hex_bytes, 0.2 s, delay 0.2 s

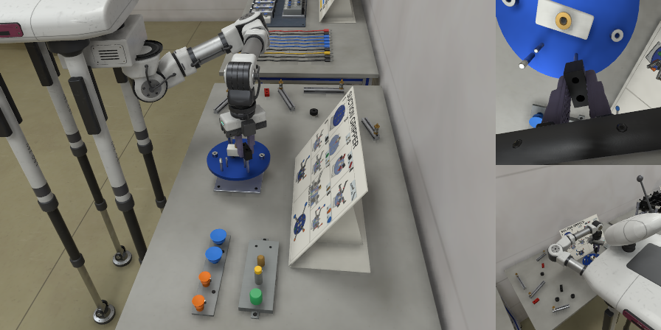R -42 670 879, 0 100 0, 92 0 39, 20. Base. Camera 820, -3 63 77, 100 5 0

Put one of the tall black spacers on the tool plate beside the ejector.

800800829800800800FF9800800800
